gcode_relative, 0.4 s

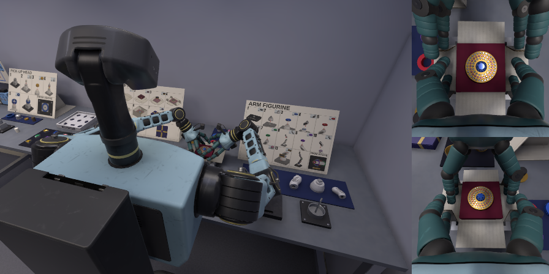R 571 -55 76, 0 77 -64, 100 0 0, 112, tips 19 -66 131, 19 66 131, -19 66 131, -19 -66 131. L 573 -14 57, 0 -57 -82, -100 0 0, 104, tips 19 60 131, 19 -60 131, -19 -63 130, -19 64 130. Base. Camera -228 -252 720, 79 22 -57, 27 -96 0

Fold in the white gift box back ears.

T1 G91 G1 X0.2 Y-8.8 Z14.1
T2 G91 G1 X0.0 Y0.0 Z0.0 A0.0 B0.0 C0.0 S104.3
T2 M100 (middle) 0.0 1.8 0.1
T2 M100 (ring) 0.0 -2.8 0.7
